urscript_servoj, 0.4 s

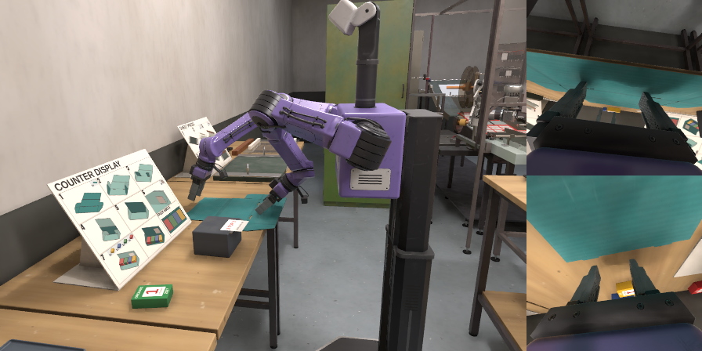R joints 105 17 51 70 -67 -56 69, 675 -121 926, 39 2 -92, 3 100 3, 53. L joints 112 -14 54 113 27 85 -69, 393 -92 901, 72 -9 -69, 13 99 0, 94. Torso joints 778. Base. Camera 178 1159 1374, 16 -95 -27, -99 -16 -3
servoj([1.8321, 0.2996, 0.8914, 1.2251, -1.1622, -0.9802, 1.2105]) # right
rq_move(111) # right
servoj([1.9503, -0.2521, 0.9475, 1.9774, 0.4725, 1.4866, -1.1991]) # left
rq_move(0) # left
set_torso([0.778])
set_base([0.000, 0.000, 0.0000])

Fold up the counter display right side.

servoj([1.9351, 0.6666, 0.9042, 1.5816, -1.1308, -0.9621, 1.1020]) # right
rq_move(171) # right
servoj([1.9238, -0.2500, 0.9307, 1.9606, 0.4710, 1.4633, -1.1950]) # left
set_base([0.000, 0.000, 0.0003])
